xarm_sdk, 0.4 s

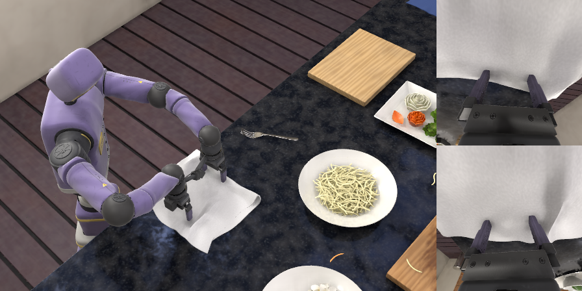R 319 -183 14, 0 0 -100, 77 -63 0, 67. L 427 -44 14, 0 0 -100, -78 63 0, 67. Camera 503 -1168 1440, -3 66 -75, 100 -3 -6
right.set_servo_cartesian([318.5, -183.0, 13.7, -180.0, 0.1, 50.8])
right.set_gripper_position(837)
left.set_servo_cartesian([426.6, -44.3, 13.6, -179.9, -0.1, -129.1])
left.set_gripper_position(838)

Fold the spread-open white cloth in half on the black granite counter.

right.set_servo_cartesian([317.1, -182.3, 21.5, -179.9, 0.1, 50.8])
right.set_gripper_position(850)
left.set_servo_cartesian([425.5, -42.9, 21.1, -180.0, -0.2, -129.2])
left.set_gripper_position(850)
